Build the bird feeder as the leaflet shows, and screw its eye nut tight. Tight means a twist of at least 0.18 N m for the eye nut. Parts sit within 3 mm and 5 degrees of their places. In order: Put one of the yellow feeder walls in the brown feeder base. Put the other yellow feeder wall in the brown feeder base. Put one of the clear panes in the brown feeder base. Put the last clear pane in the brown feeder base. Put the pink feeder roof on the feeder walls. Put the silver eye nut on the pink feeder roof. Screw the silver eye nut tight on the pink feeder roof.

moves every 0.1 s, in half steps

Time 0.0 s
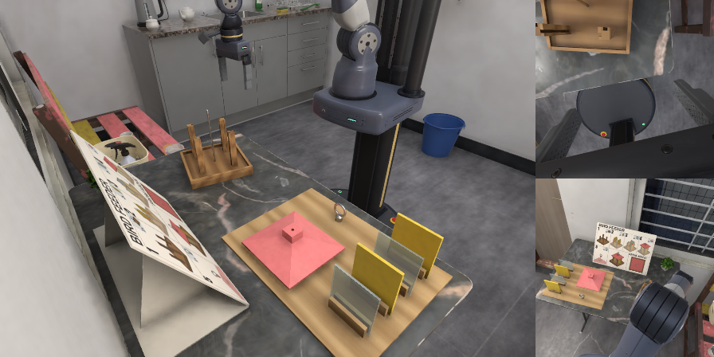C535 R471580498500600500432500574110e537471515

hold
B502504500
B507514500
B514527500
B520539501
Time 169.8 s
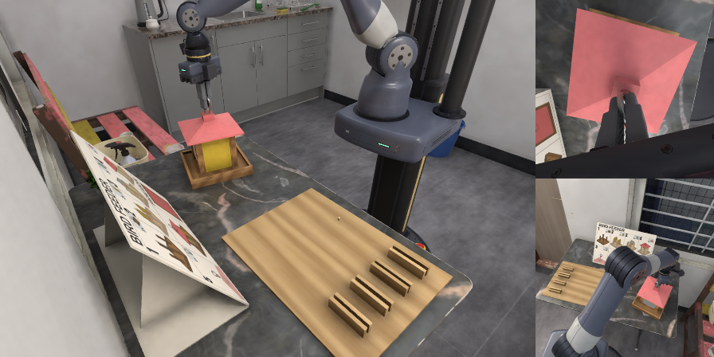C535 R452586468500600500559500580005e525485474

R500500500500508500500
R500498500500510500500
R500498500500510500500
R500498500500510500500
R500498500500508500500
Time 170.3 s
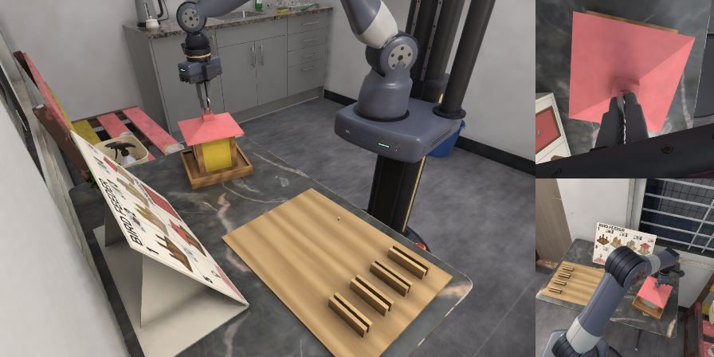C535 R452586468500600500564500577005e525485474

hold
R500498500500504500500
hold
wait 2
R500498500500502500535
hold
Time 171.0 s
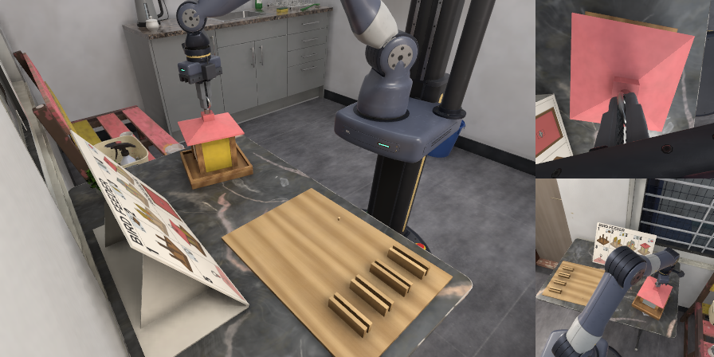C535 R452586467500600500566500576011e525485474

hold
hold
hold
hold
hold
hold
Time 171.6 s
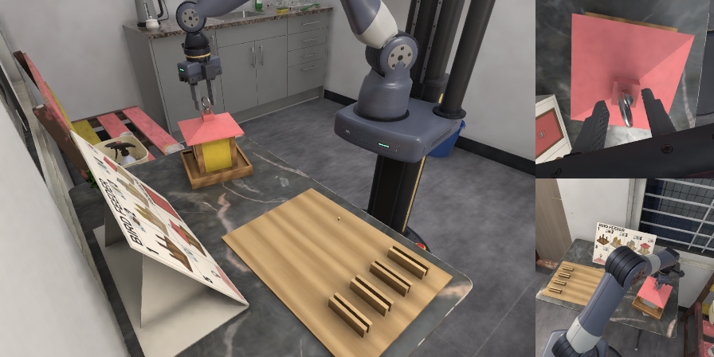C535 R452586467500600500566500575040e525485474

R503476500500500500540
R503450500500500500540
R506424499500500500540
R512412497500500500540
R534418489500500500540
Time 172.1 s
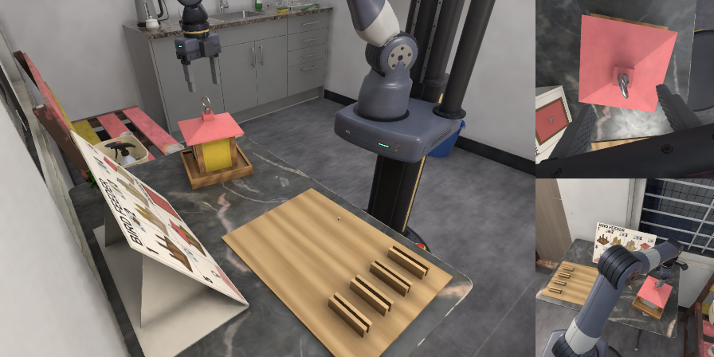C535 R454569467500600500566500575077e531481475

R556432480500500500537
R566454478
R563472478
R551484484
R535488487
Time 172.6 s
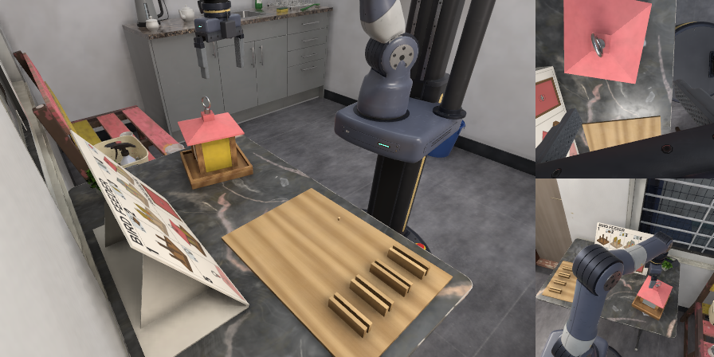C535 R469560461500600500566500575110e546472474

R518492494
R507498498
hold
hold
hold
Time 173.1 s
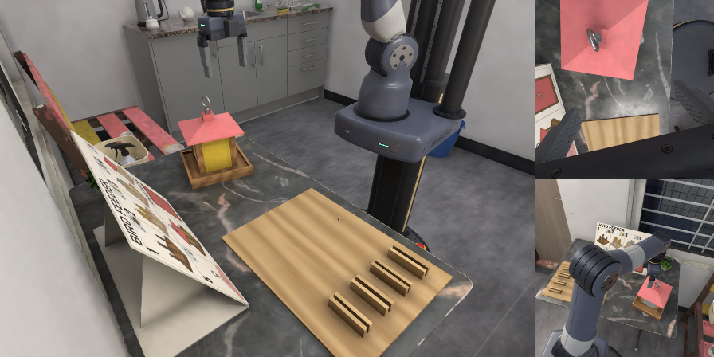C535 R470560461500600500566500575110e548471474

hold
hold
hold
hold
hold
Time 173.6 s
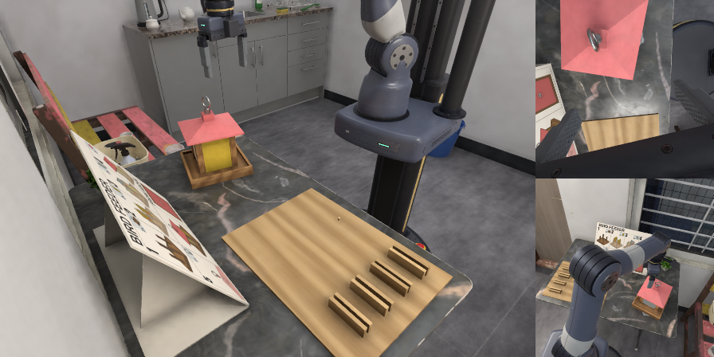C535 R470560461500600500566500575110e548471474

done
